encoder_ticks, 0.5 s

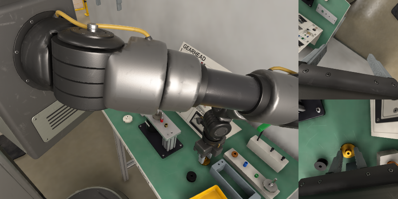R joints 72 55 -122 100 -45 -18 -115, 386 -417 844, 0 0 -100, 91 -41 0, 30. L joints 117 18 -110 81 -84 27 150, 582 188 1256, 0 0 -100, 0 100 0, 110. Torso joints 897. Base. Camera -92 -473 1554, 61 41 -68, 55 -83 0
2863,2677,665,3188,1536,1845,736,30,3385,2255,796,2973,1098,2359,3755,110,897,0,0,2048

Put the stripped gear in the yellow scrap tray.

2939,2723,682,3278,1447,1848,782,30,3385,2255,796,2973,1098,2359,3755,110,897,0,0,2048
